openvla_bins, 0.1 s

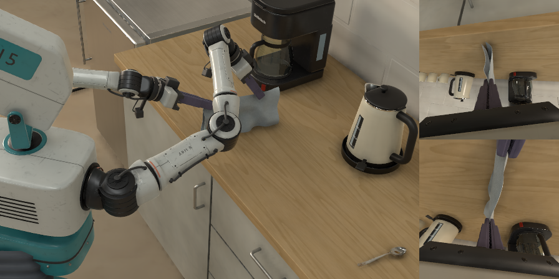R 151 -140 1933, 51 56 66, -38 -53 75, 2. L -4 -104 1883, 84 21 50, -38 -43 82, 3. Camera 2126, 3 -77 -64

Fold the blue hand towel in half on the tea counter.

124 126 135 129 128 128 5 124 126 135 128 128 128 6
